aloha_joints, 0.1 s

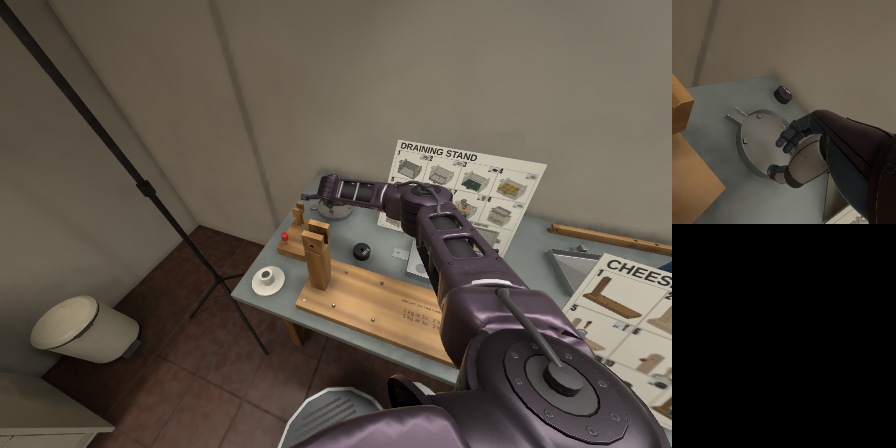R joints 72 33 -93 62 -141 58 -99, 658 -257 72, 6 -4 -100, 85 -52 7, 24, tips 13 21 104, 20 57 105, 5 58 105, -8 33 56, -18 32 50. Torso joints 755. Base. Head -24 48. Camera 124 -35 624, 61 -27 -74, -41 -91 0
[1.253, 0.582, -1.616, 1.079, -2.456, 1.013, -1.731, 0.29, 0.013, 0.021, 0.104, 0.020, 0.057, 0.105, 0.005, 0.058, 0.105, -0.008, 0.033, 0.056, -0.018, 0.032, 0.050, 0.755, 0.000, 0.000, 0.000, -0.417, 0.836]

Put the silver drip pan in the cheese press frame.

[1.228, 0.554, -1.619, 1.025, -2.468, 0.990, -1.713, 0.30, 0.013, 0.021, 0.104, 0.020, 0.058, 0.105, 0.005, 0.058, 0.105, -0.009, 0.034, 0.056, -0.017, 0.032, 0.050, 0.755, 0.000, 0.000, 0.000, -0.418, 0.836]
